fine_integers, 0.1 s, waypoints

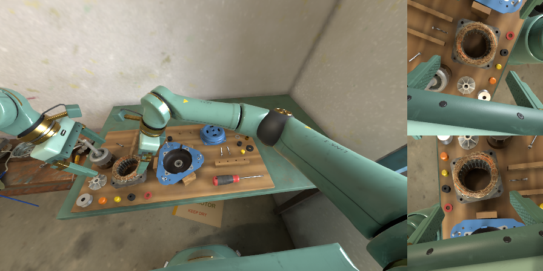R 435 171 138, -8 50 -86, 99 14 -1, 110. L 423 293 170, 6 -34 -94, -99 -16 -1, 110. Base. Camera 163 -8 523, 65 -7 -75, -11 -99 0
43534,17088,13807,-17706,-20371,-4744,10985,42320,29260,16984,21978,-18809,3927,11000,0,0,0

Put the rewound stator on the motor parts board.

42679,9159,18281,-17737,-20450,-4650,11000,42139,29635,21401,21895,-18918,3902,11000,24,-20,0
